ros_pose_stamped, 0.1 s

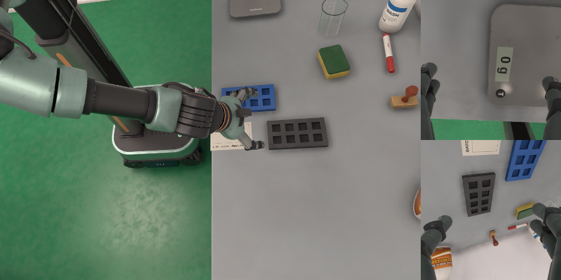R 523 -457 1019, 45 35 -82, -14 94 32, 101, tips 0 -59 147, 12 59 148, -12 59 148. L 545 236 916, 0 0 -100, 0 -100 0, 126, tips 0 75 145, 12 -74 147, -12 -74 147. Camera 522 -800 1682, -14 41 -90, 99 0 -15
right_pose: {position: {x: 0.5235, y: -0.4568, z: 1.0194}, orientation: {x: -0.030, y: 0.955, z: 0.175, w: 0.239}}
right_gripper: {position: 0.1008}
right_thumb: {thumb_x: 0.0000, thumb_y: -0.0589, thumb_z: 0.1469}
right_index: {index_x: 0.0115, index_y: 0.0590, index_z: 0.1476}
right_middle: {middle_x: -0.0115, middle_y: 0.0591, middle_z: 0.1476}
left_pose: {position: {x: 0.5447, y: 0.2363, z: 0.9163}, orientation: {x: -1.000, y: 0.000, z: 0.001, w: 0.001}}
left_gripper: {position: 0.1261}
left_thumb: {thumb_x: 0.0000, thumb_y: 0.0752, thumb_z: 0.1454}
left_index: {index_x: 0.0115, index_y: -0.0741, index_z: 0.1465}
left_middle: {middle_x: -0.0115, middle_y: -0.0741, middle_z: 0.1465}

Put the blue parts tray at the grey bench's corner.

right_pose: {position: {x: 0.5256, y: -0.4465, z: 0.9989}, orientation: {x: -0.025, y: 0.934, z: 0.184, w: 0.305}}
right_gripper: {position: 0.1085}
right_thumb: {thumb_x: 0.0000, thumb_y: -0.0638, thumb_z: 0.1460}
right_index: {index_x: 0.0115, index_y: 0.0622, index_z: 0.1468}
right_middle: {middle_x: -0.0115, middle_y: 0.0622, middle_z: 0.1468}
left_pose: {position: {x: 0.5446, y: 0.2364, z: 0.9164}, orientation: {x: -1.000, y: 0.000, z: 0.001, w: 0.001}}
